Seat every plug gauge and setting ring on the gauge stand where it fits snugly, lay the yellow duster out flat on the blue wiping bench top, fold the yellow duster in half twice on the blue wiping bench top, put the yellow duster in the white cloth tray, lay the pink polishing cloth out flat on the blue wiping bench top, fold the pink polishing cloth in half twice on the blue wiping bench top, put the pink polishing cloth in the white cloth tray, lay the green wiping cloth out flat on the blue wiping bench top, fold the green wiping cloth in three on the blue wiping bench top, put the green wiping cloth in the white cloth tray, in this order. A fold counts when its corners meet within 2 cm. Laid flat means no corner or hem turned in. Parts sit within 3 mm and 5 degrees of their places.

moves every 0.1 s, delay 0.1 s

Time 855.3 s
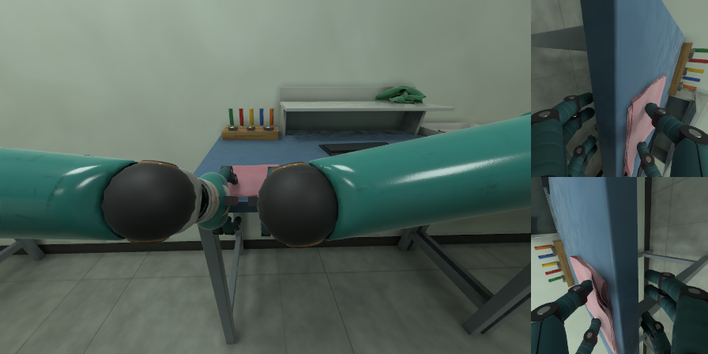C529 R501558332492558581498581441070t500456645i512543647m488543647e578504280 L481558333513558580501419559070t500545646i512457647m488457647e402507270 E500528

L500502501t500499500
L500502501
hold
Rt500503501 L500501500
R500501500 Lt500497500
R500501499t500504500 L500501499
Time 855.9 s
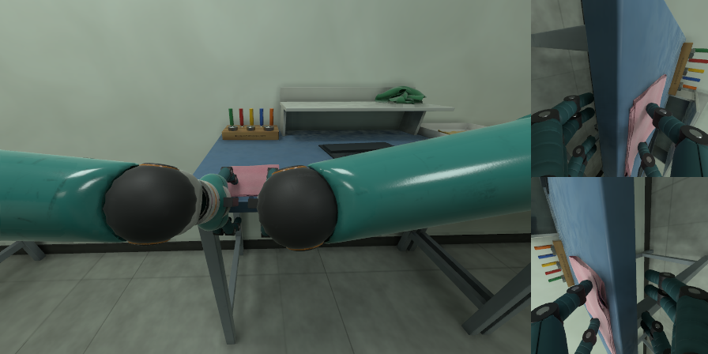C529 R501558332492558581498581441072t500454646i512543647m488543647e578504280 L481558333513558580501419558071t500546646i512457647m488457647e402507270 E500528

R500501497 L500501497t500496500
R500501495t500505500 L500501494
R500501493 L500501492
R499500492t500506500 L500501492t500495500
R499500493 L500501492
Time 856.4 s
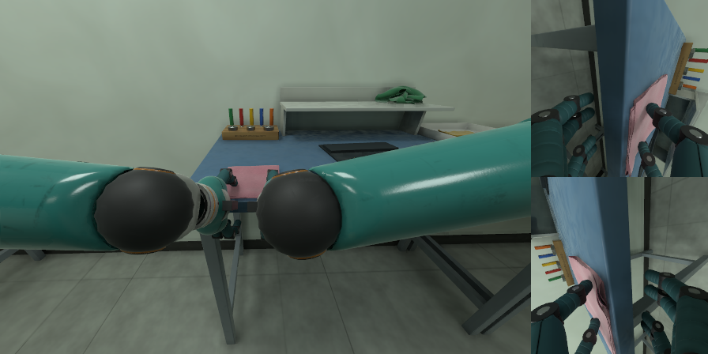C529 R501558329492558581498581441072t500454646i512543647m488543647e578505279 L481558330513558580501419558071t500546646i512457647m488457647e402508269 E500528

R499500494t500506500 L499501493
R499501495t500506500 L499501495t500494500
L500501497
hold
hold
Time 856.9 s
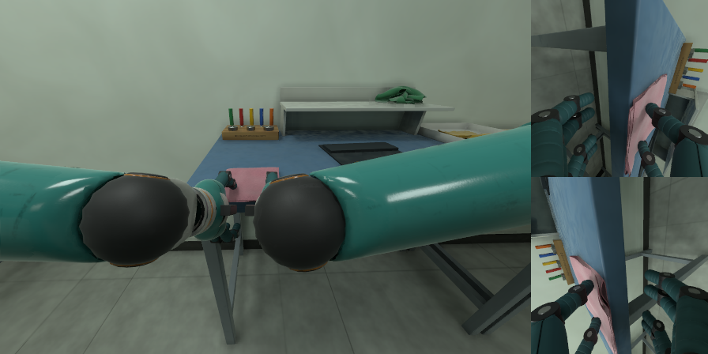C529 R501558327492558581498581442070t500455646i512543647m488543647e578505279 L481558328512558581501419558070t500545646i512457647m488457647e402508269 E500528

R501502498t500506499 L500502497t500494499
R501502495500499500500 L500502494499499500500
R501502493500498500500 L500502491
R500502491499498500500 L500502490500498500500
R500502490499498500500 L500502490500498500500t500494500
R500501491499498499500t500505500 L500501489499498500500
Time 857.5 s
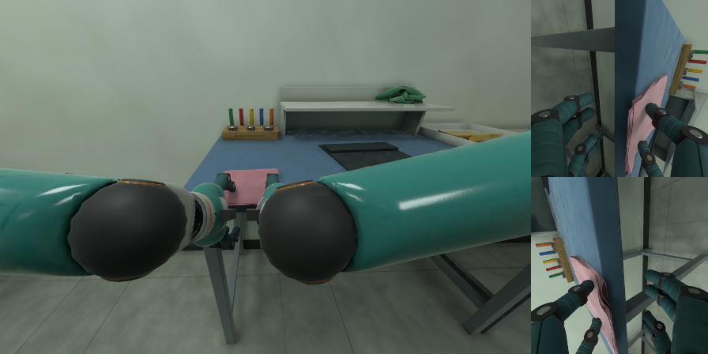C529 R501558324489558581499581442070t500456645i512543647m488543647e580506279 L481558324511558581500419558070t500545645i512457647m488457647e402510267 E500528

R501501491499498499500 L500501489499498500500
R501501490500498500500 L500501489499498500500t500494500
R501502491 L500502491
R500502493499499500500 L500502493500499501500
hold
